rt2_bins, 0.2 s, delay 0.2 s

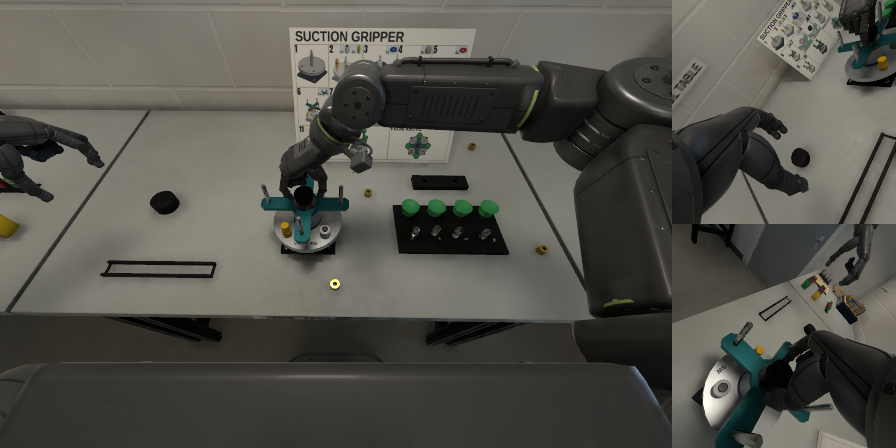R 420 59 135, 1 -3 -100, -9 100 -3, 28, tips 13 12 105, 13 68 106, 6 36 57, -8 33 50, -19 34 45. L 380 400 222, 0 0 -100, -91 42 0, 64, tips 12 -1 105, 20 -78 105, 5 -78 105, -9 -34 56, -18 -33 50. Base. Head 0 57. Camera 122 1 494, 54 0 -84, 0 -100 0

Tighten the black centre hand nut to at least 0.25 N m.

0 128 128 128 128 128 132 165 128 128 128 128 127 128 128 128 128 128 128 129 128 128 128 128 128 128 128 128 128 51 128 128 128 128 128 128 128 128 128 128 128 128 128 128 128 128 128 128 128 128
